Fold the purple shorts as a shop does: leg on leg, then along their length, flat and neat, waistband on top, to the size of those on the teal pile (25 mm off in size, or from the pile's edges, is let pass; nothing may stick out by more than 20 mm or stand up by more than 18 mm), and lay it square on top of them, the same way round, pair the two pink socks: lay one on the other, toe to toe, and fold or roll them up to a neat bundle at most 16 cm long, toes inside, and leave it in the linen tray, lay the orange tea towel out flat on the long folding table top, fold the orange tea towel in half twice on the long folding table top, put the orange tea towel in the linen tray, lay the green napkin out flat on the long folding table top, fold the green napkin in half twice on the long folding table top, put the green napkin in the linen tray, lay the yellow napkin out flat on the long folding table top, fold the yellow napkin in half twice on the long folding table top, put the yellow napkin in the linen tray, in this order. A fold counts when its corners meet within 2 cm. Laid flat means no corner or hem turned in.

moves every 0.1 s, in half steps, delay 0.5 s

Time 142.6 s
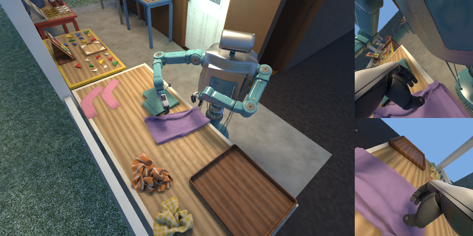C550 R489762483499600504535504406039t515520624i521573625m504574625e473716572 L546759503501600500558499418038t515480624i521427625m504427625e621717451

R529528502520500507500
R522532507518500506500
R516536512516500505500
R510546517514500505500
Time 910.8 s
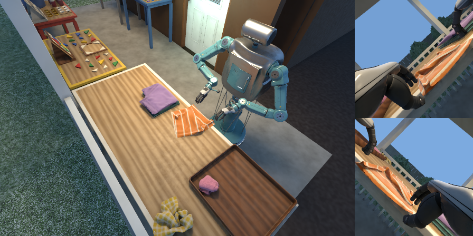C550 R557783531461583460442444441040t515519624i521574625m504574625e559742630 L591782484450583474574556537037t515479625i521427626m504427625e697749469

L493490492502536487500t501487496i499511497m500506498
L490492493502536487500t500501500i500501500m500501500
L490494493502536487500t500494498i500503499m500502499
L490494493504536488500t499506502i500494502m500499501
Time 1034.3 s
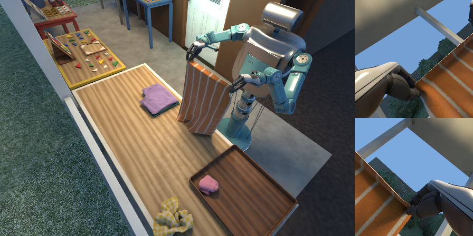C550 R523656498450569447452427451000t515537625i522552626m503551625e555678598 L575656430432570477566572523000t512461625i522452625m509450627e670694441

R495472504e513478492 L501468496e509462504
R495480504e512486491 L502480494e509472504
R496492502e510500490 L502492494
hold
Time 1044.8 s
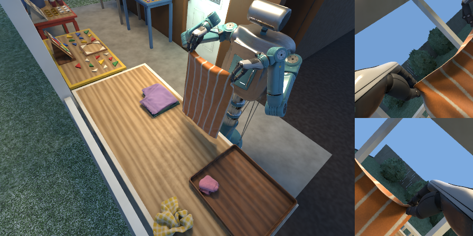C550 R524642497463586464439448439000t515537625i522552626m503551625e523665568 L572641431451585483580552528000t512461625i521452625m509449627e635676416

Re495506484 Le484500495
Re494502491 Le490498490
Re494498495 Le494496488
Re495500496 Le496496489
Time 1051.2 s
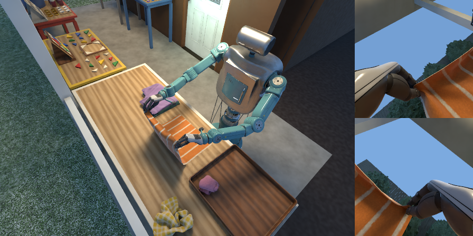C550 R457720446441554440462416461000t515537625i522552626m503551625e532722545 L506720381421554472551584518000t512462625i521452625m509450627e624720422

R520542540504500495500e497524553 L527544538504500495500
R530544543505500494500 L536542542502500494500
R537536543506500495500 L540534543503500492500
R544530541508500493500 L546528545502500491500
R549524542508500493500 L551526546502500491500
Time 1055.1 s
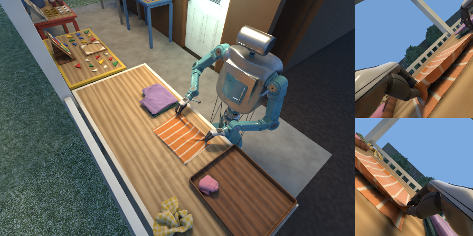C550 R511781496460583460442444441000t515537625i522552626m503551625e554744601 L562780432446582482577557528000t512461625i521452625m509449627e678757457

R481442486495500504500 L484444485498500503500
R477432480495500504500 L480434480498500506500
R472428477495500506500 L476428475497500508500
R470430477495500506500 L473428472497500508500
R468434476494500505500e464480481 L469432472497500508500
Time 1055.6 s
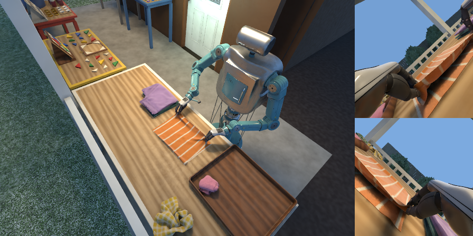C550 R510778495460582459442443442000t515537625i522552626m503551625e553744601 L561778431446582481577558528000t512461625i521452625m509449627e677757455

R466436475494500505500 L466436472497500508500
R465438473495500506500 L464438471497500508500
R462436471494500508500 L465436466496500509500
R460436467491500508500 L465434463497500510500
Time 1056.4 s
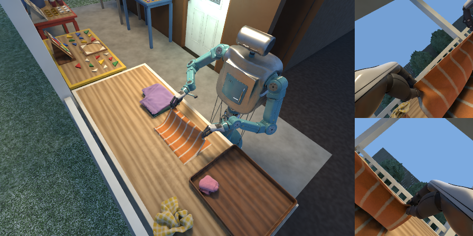C550 R498751485454575453447434446000t515537625i522552626m503551625e541737593 L549751421438575478571566525000t512461625i521452625m509449627e664753441

R449468459492500507500 L446470459497500510500
R444480455492500507500e485488451 L441480455497500510500
R439486451494500508500 L439484451497500510500
R436490449494500508500 L437488447496500509500
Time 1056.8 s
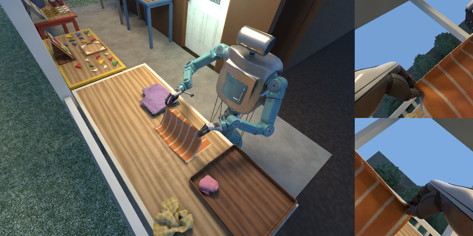C550 R488737477450570449451429450000t515537625i522552626m503551625e535734584 L541737413433570477566571524000t512461625i521452625m509449627e655748434

R433492449492500507500 L437492447496500509500
R433494452492500507500 L437496450496500509500
R438500456494500508500 L439504454498500509500
R449516464 L449520461
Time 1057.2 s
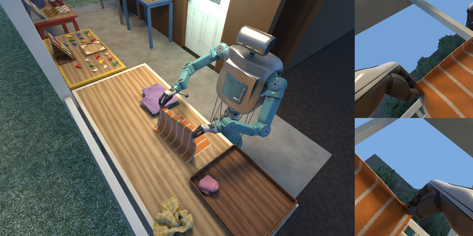C550 R477731468446565446454424454000t515537625i522552626m503551625e532731573 L529731404428565475561576522000t512461625i521452625m509449627e644743431

R468534476500500500500 L465536476500500500500
R502536501504500495500 L502540504501500496500
R534530528506500492500 L539536532502500491500
R560526550508500493500 L563528553503500490500
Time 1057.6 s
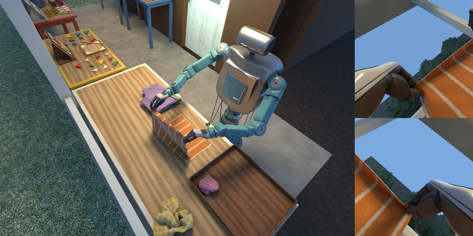C550 R463729457444559443458419458000t515538625i522552626m503551625e532729558 L515729393424560473556580520000t512461625i521452625m509449627e632734428

R571528559508500493500e503524590 L571526559503500490500
R571532556508500493500 L566530552504500491500
R563536550508500493500 L558534546504500491500
R557540543508500493500 L555538544503500492500
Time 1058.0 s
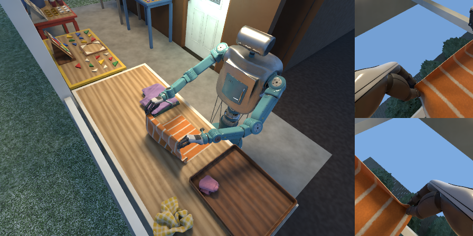C550 R459735455444560443458420457000t515538625i522552626m503551625e534730556 L512736390425561474557580520000t512461625i521452625m509449627e632735429

R554544541506500492500 L555542544502500491500
R554546541505500494500 L555544544503500492500e556526525
R551546541506500495500i497480491 L553546543503500492500
R550546540506500495500e523512545 L550550540503500492500
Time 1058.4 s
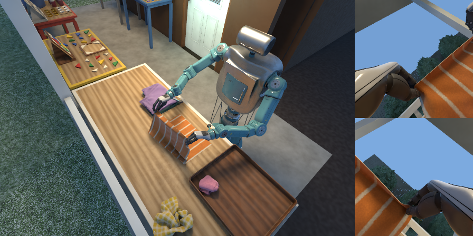C550 R473741466447566446454425453000t515538625i522551626m503551625e536736573 L526741402429566475562575522000t512461625i521452625m509449627e645746434

R549550537506500495500 L548552536503500492500
R548554536508500493500 L546554535504500491500
R543556535508500493500i497480491 L545556534503500490500
R542558534508500493500 L542558534503500490500
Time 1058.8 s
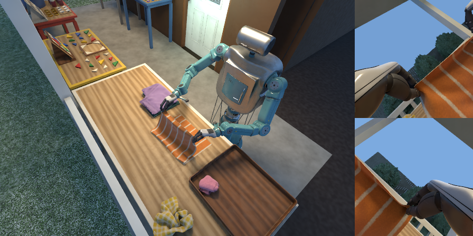C550 R485750475450570449451429450000t515538625i522551626m503551625e541740583 L537750411433570476566571524000t512461625i521452625m509449627e656752440

R542558534507500490500 L539560535503500490500
R542558534509500492500e523506530 L539560535503500490500
R542554534509500492500 L539558535504500488500
R534544528508500493500 L531546528504500491500
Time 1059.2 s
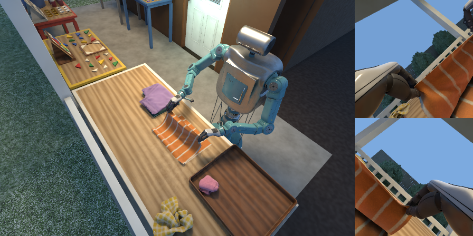C550 R495761483453575453448434447000t515537625i522551626m503551625e547743591 L548761419438575478571566526000t512461625i521452625m509449627e666755447

R522532521 L523530520503500492500
R510518510502500497500 L511514508
R503506502 L503504502
hold
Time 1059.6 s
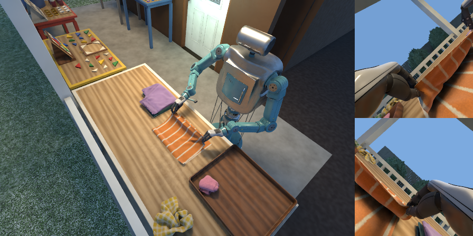C550 R504773490458580457444440443000t515537625i522550626m503551625e553745597 L556774426443580479575560527000t512461625i521452625m509449627e674757454

hold
L500500500
hold
hold
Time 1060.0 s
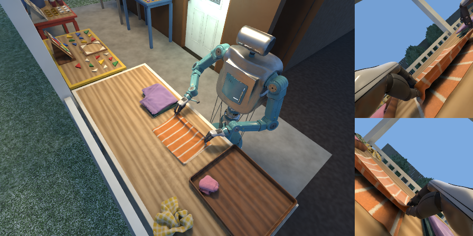C550 R509779494460582459442443441000t515537625i522550626m503551625e555745599 L560780429447583481578556528000t512461625i521452625m509449627e676758456

R503506502 L505504504
R505512506 L508510506
R510518510 L513516510502502501500
R512522511502500501500 L514520511
R514524511 L516522512
R513524512 L516522512
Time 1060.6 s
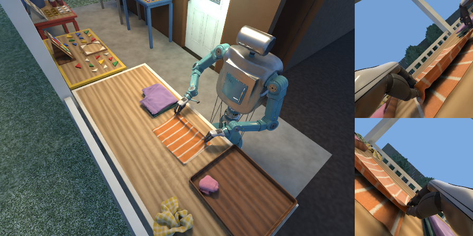C550 R509779494460582459442443441000t515537625i522550626m503551625e555745599 L561780430447583481578556528000t512461625i521452625m509449627e676758457

R510518510 L511518508
R506512505 L507516508
R503508502
hold
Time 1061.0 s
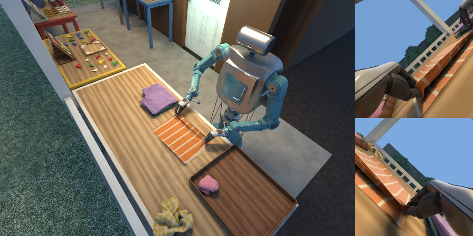C550 R511784496460582460443443441000t515537625i522550626m503551625e558747601 L563784432446582482578557528000t512461625i521452625m509449627e679758459

hold
hold
hold
Rt503531487 L501502498t506472488i498515493
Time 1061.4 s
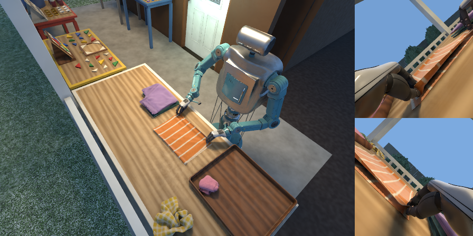C550 R513787497460582460443443441000t515537625i522550626m503551625e561748602 L565787433446582482578557527000t512461625i521452625m509449627e681758462

R502500501t502520492i498490495m501498497 Lt505482493i499507497m496506496
R502498501t501504497i499504499m501507499 L502500497t504498498i500492501m496496498
R502498501501500498500t500495499i499510499m500511500 Lt503507499i500485501m497488499
R500498500t500493499i499511499m500509500 L501496498500498500500t504510500i500484501m499489499
R500498500t500492500i499510500m500506501 Li500491500
Rt500496500i500504500m500502500 Lt501504501i500499499m499498500
Rt500499501i500500501 Lt500502501
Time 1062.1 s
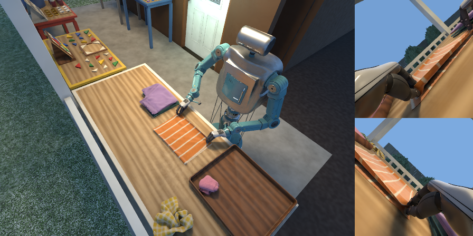C550 R513787498460582460443443441000t515538625i522553626m504554625e561748602 L565787433447583482578556528000t512460624i521449626m505447626e681758461

Rm500499500 Lt500502501m500501500
L500500500
Lt500503500
hold
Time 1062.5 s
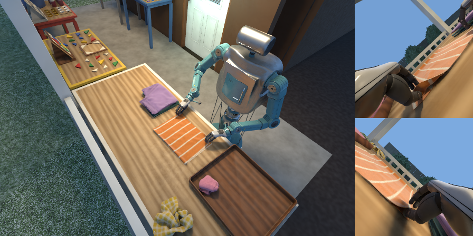C550 R513786498461583460442444441017t515531624i521563625m504563625e560747602 L565786433447583481578556528016t515468624i521437625m504437626e681758462

Rt500499500
hold
Lt500502501
L500502500
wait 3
Lt499503501
R502500501496502502500t500496499i500502499m500502500 L503502500498500503500t499507501i500497500m500497500
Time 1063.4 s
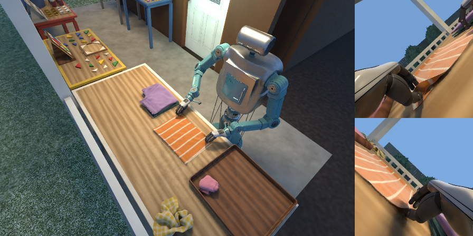C550 R513786498461583460442444441016t515532625i521562626m504562625e560747602 L565786433447583481578556528016t515469624i521437625m504438625e681758462

R505498504491502506500e521508506 L504500501494500511500t499508501
R512498507486500512500t500497500i500502500 L510498503493500520500
R516496512484500515500 L518496506491502526500t499507500
R522496517488500513500t500500501 L528494509492500524500t500506500
R528496523494500508500t500501500 L535492514495500514500
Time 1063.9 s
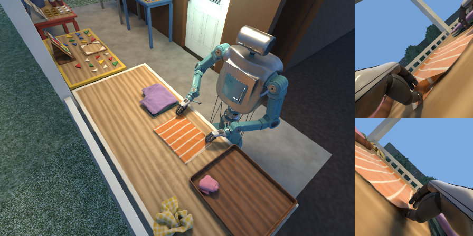C550 R513786498460583460442444441016t515532624i521562626m504562625e561748602 L566786433446582481577557528016t515468624i521437625m504438625e681758462

R526492522499500502500t500501500 L535490517500500500500
R521486518505500494500 L531488516503500490500t500497500
R517478510512500487500 L523480512506500482500t500496500
R516470505519500482500 L514472511510500473500t500496500
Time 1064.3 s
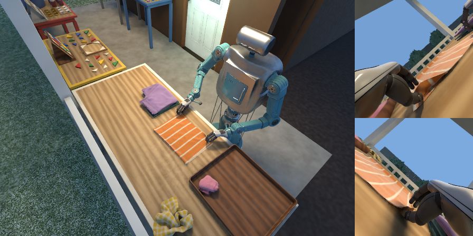C550 R515785499454575453447434447022t515528624i521565625m504564625e571751604 L568785434435573477569568524023t515473625i521434625m504435625e685758470

R516464499523500480500 L506464512512500467500
R516458492525500476500 L500458513512500464500
R516458489521500478500 L496458512511500468500
R512464491516500482500 L496466509509500474500
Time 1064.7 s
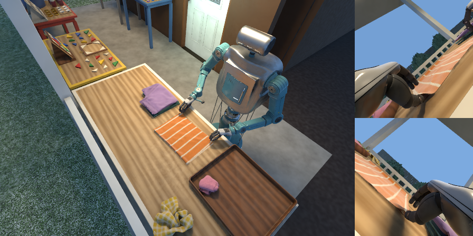C550 R521783504455576453446435446021t515529624i521565625m504564625e571748609 L575783437437574478570567525025t515475625i521434625m504435625e692756470

R506476495510498490500 L495478506505500484500
L498490503
R501498498501500498500
hold
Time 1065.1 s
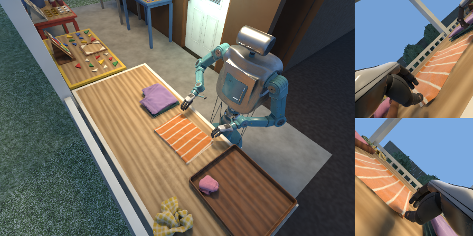C550 R524775503467588466438453438021t515529624i521565625m504564625e558743608 L577775439455588484583547530023t515472625i521434625m504435625e689755460

hold
R488500486505500496500t500502500i500498500m500498500 L486500495504500495500t500497500i500502500m500503500
R477502470510498490500t500506499i500496499 L472502491505500486500t500496499i500501500m500501499
R466506452516496485500t500502500i500498500 L456508485508500479500t501488497i500506499m500504499e423504462
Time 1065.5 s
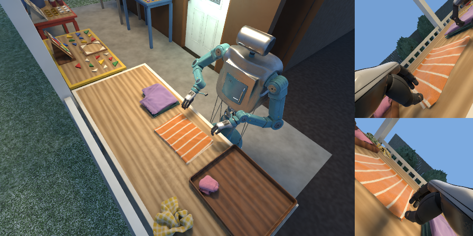C550 R526771503473592472435461435021t515529624i521565625m504564625e555742606 L576771441464592487587538531022t515472625i521434625m504435625e685756457

R462512444522496481500t501506499i500495499m500498500 L448514483509500474500t500499500i500501500m500501500
R464516445523496480500t500499500i500501500m500500501 L446518482510500473500t501493498i500504499m500503499
R465522451521496478500m500501500 L450522480512500471500t500504502i500499501m500500501
R468526456521496478500m500501500 L454524481510500473500t500504501
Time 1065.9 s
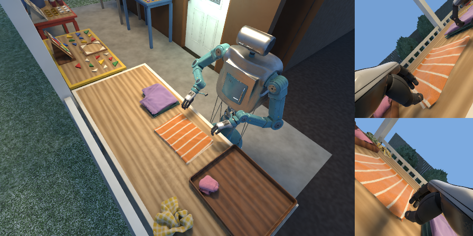C550 R525771501474593474434464434019t515530624i521564625m504563625e552743601 L575772440466593488588536531020t515471625i521435625m504436625e680757455

R471530458519496482500e472484431 L459528481511500476500m500499501
R475536466513496490500 L462536484506500485500
R478542473 L465542483
R484538481500500500500 L475538486
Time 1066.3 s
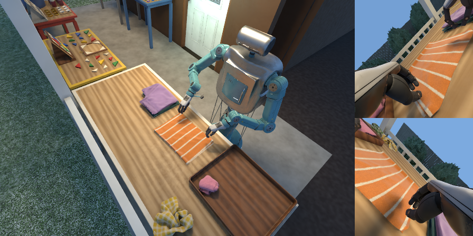C550 R517775490488599488433483428013t515534624i521561625m504562626e543742584 L565775437484599495593517533010t516464623i521439625m504439624e661756448

R491530488 L486530489
R496518495 L495516494
L497506498
hold
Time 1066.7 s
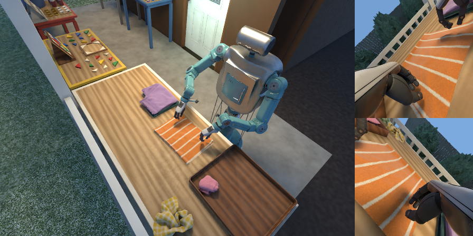C550 R512782483499600500434499425016t515532624i521563625m504562625e540740573 L557782433499600501594501534016t515469624i521437626m504438626e649754446

hold
hold
hold
R500502500
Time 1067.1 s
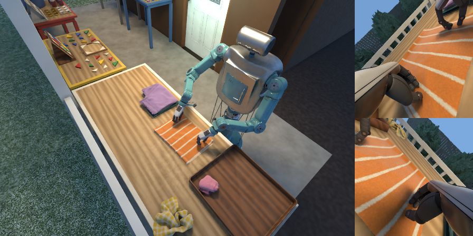C550 R510787481499600500434499425016t515532624i521563625m504562625e541741571 L554787431499600500594501534016t515469624i521437626m504438626e648753446

L500502500
R500502500 L500504500
R500502500
R500504500 L500502500
L500502500
R500502500 L500504500
R500502500
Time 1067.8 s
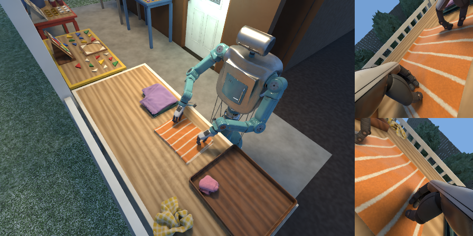C550 R510788481499600499434499425016t515532624i521563625m504562625e541741571 L554787431499600500594501534016t515469624i521437626m504438626e648754446

Rt500499501
hold
hold
Lm500499500
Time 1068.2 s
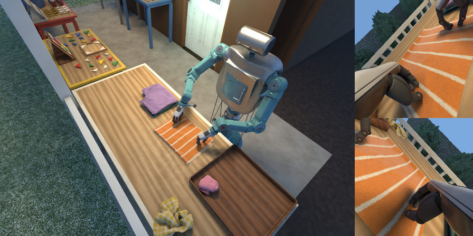C550 R510788481499600499434499425016t515532624i521563625m504562625e541741571 L554788431499600500594501534016t515469624i521437626m504438626e648754447

hold
Li500501499
R505502504 L506502505
R513502510 L513502510t499500500
R521502518t500498500 L522502517
R528502523 L530502523i500499501
R531502526 L534502525
R534502525 L532502527m500500499
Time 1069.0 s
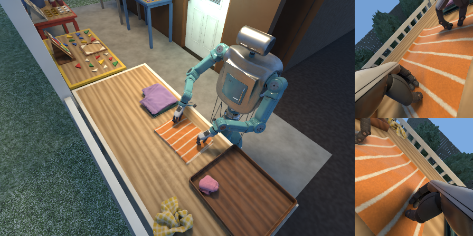C550 R510788481499600499434499425016t515532625i521563625m504562625e541741571 L554788432499600500594501534016t515469624i521438625m504437625e649754447

R534502525 L534502528t500501501
R532502527 L535502527t501501501m500501500
R532502527 L535502527
R532504527 L534504528
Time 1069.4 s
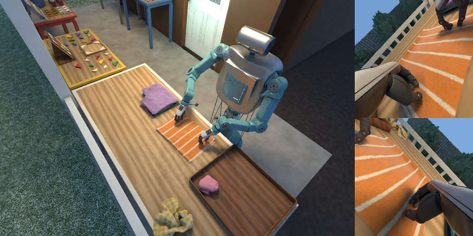C550 R516788485499600499434499425016t515532624i521563625m504562625e543743576 L560788436498600500594502534016t515468624i521438625m504437625e654756449

R534504525t500497500 L534504528
R534502525t500497501 L535502527t500503500
R534502525 L535502527i500501499
R532504527t501500500m500499500 L534502525
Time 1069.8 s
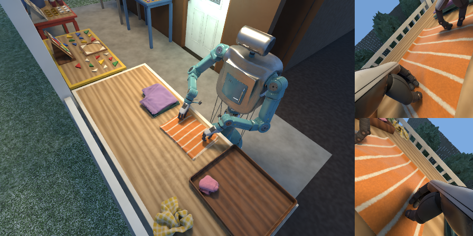C550 R522788490499600499434499425016t515532624i521563625m504562625e545744582 L567788441498600500594502534015t515467625i521437626m504438625e661757451

R528504523t501506498i500496499m500497499 L529502522t501503500
R520504517t501509498i500494499m500496499 L521502516
R511502508i500495499 L511502508
Rt500503499 L504502505t500503501i500498501
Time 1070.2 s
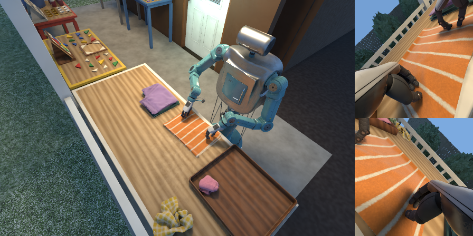C550 R529788496499600499434498425017t515531624i521563625m504562625e548745588 L574788447498600500594502534015t515468624i521438625m504438625e668758454

Rt500499500i500500501 Lt500497500i500501500m500501500
Rt500498501i500501501m500499500 Lt501491498i500504499m500503499
R500500500t499497501i500502500 L500502500t501489497i500507498m500504499
Ri500502500 Lt500494498i500504499
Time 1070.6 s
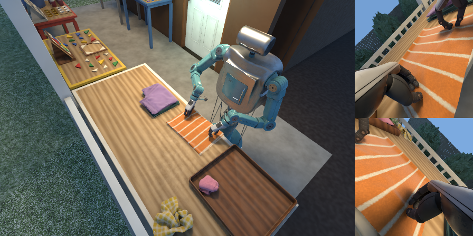C550 R534788499499600499434499425006t516539623i521558624m504560625e550745591 L578788450498600500594501534016t515469624i521438625m504438625e672758456

Lt500499500i500501500
Rt500498501 Lt500502501
Lt500503501i500498500
R502502501t500498501i500501501 L502500501t499503501i500498501m500500501
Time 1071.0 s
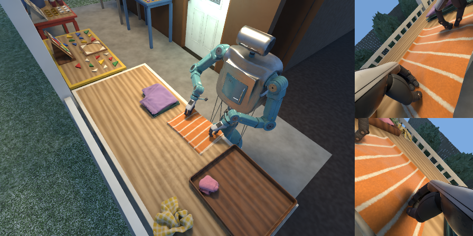C550 R534788499499600499434499425006t516537623i521557624m504559625e550745591 L578788451499600500594501534006t516462623i521442624m504440624e672758456

R505502504 L503502502t499503501
R508502506 L505502504t499503501i500499501
R510502507 L506504505t500502501
R510502507 L506504505
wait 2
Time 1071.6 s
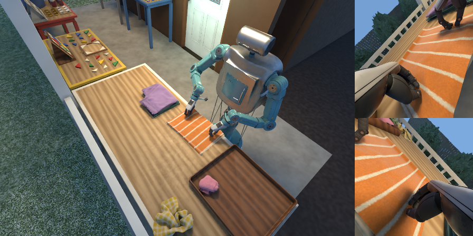C550 R534788500499600499434499425008t515536624i521559625m504559625e550745592 L578788451498600500594501534007t515463623i521441625m504441625e673758456

hold
R502488501m500500501 L502490501t500502500i500499500
R502474501497500500500t500495501i500503500m500503501 L503476500500500500500t500506501i500495501m500496501
R506462499490498507500t500491500i500507500m500508500 L504464498497500510500t500511501i500490501m500490501
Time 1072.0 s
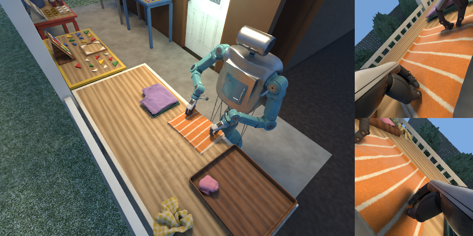C550 R536788501499600499434499425009t515536624i521560625m504559625e551745593 L579788451498600500594502534007t515463624i521441625m504441625e673758457

R514462498483494512500t500490500i500509500m500510500 L508464499492500521500t500513500i500488500m500487500
R529466492480492517500 L518468499490500527500t500510500
R544470485476492519500 L527474498490500530500
R560474477474492521500 L536480495490500530500
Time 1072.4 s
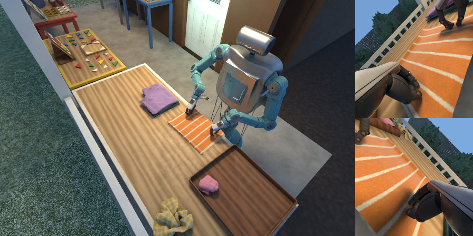C550 R536786501499600499434498425011t515534624i521560625m504559625e550745593 L580786451498600500594501534011t515466624i521440625m504441625e673758456

R568480476476492519500 L542486494488500529500
R561488479481494516500 L538490496490500523500
R548496483486496512500 L528496499492500517500
R527500490e517506500 L513500500
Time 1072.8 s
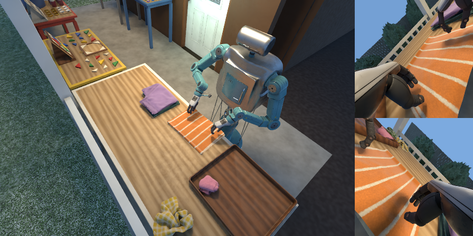C550 R541778499488598484439480424029t515525624i521569625m504569625e554746598 L582779451481598494592520533035t515478624i521428625m504428625e684756458

hold
L500500500
hold
hold
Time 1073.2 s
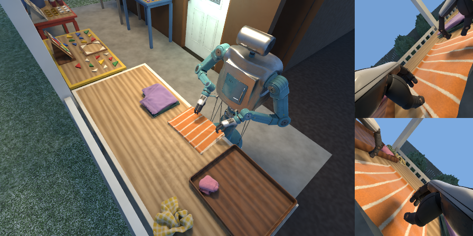C550 R553775494478593470445462425030t515525624i521569625m504569625e564751598 L589777450465593488587537531036t515479624i521428625m504428625e700751462

B495500500
B483500500
R502498501 B468500501
B458500501
B458500500
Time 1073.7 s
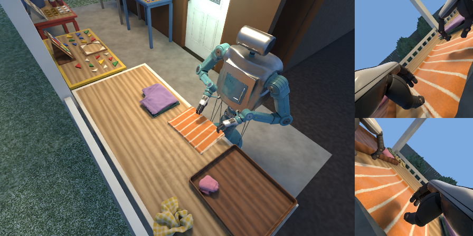C550 R554775493477592469446462425030t515525624i521569625m504569625e564751598 L590777450464592487587538531036t515479624i521428625m504428625e701750462

B469501500
hold
hold
hold
